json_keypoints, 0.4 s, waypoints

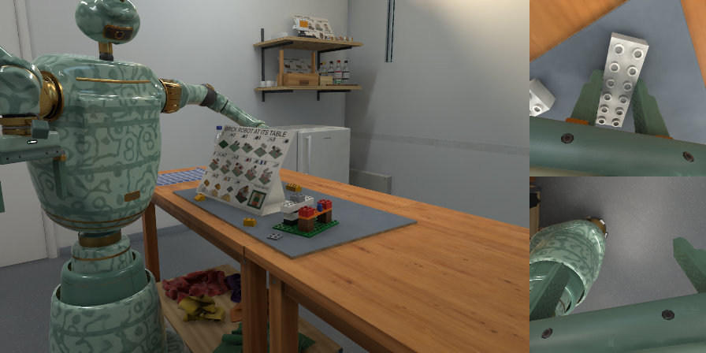R 294 -373 206, 0 0 -100, 0 -100 0, 110. L 195 727 29, 1 0 -100, 95 32 0, 30. Base. Camera 1017 -801 386, -46 87 -20, 89 46 -1
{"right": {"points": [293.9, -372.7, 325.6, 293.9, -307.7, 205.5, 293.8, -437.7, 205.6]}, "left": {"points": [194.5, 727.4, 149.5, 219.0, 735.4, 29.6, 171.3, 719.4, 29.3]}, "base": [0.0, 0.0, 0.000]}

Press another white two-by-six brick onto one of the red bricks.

{"right": {"points": [293.8, -372.3, 325.7, 293.9, -307.3, 205.7, 293.8, -437.3, 205.7]}, "left": {"points": [215.1, 713.1, 189.6, 235.0, 719.3, 69.7, 196.6, 706.2, 69.5]}, "base": [0.3, -0.2, 0.000]}
